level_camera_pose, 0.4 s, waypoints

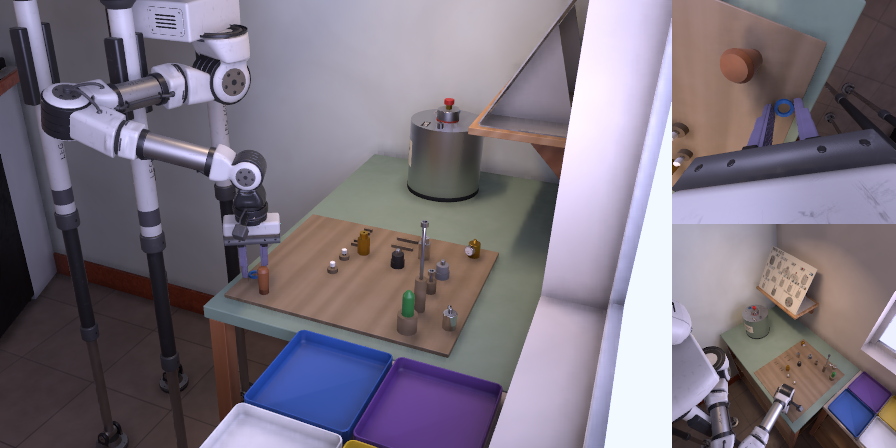R -169 720 1196, 0 100 0, -99 0 -10, 28. Base. Camera 741, 0 46 89, 100 0 0
R458680549500600500401500490028 B500500500

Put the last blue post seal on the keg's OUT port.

R458680549500600500401500490012
